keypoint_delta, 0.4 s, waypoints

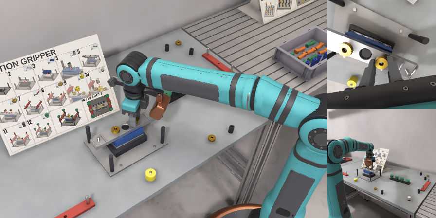R -56 929 853, 0 100 0, 29 0 96, 26. Base. Camera 1031, 3 72 70, 100 -4 0

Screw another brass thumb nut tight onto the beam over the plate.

R500500501497501490503500511 B500500500
